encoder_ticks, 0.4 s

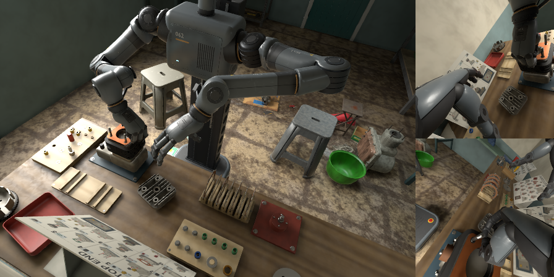R joints 32 40 -33 123 68 -89 -19, 461 -60 146, -3 -14 -99, 12 98 -15, 0, tips 18 35 106, 24 48 109, 6 44 67, -13 42 60. L joints 69 89 -68 138 70 -50 41, 503 142 244, 0 0 -100, -83 56 0, 96, tips 16 29 114, 31 -122 114, 6 -122 115, -20 -122 112. Torso joints 685. Base. Camera 946 400 832, -65 -24 -72, -43 90 9
2408,2501,1672,3450,2827,1037,1835,0,18,35,106,24,48,109,6,44,67,-13,42,60,2833,3064,1270,3620,2850,1481,2515,96,16,29,114,31,-122,114,6,-122,115,-20,-122,112,685,0,0,2048

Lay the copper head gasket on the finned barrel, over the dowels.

2406,2500,1669,3450,2824,1040,1835,0,18,36,106,23,44,106,6,44,67,-13,42,60,2833,3064,1270,3620,2850,1481,2515,96,16,29,114,31,-122,114,6,-122,115,-20,-122,111,685,0,0,2048
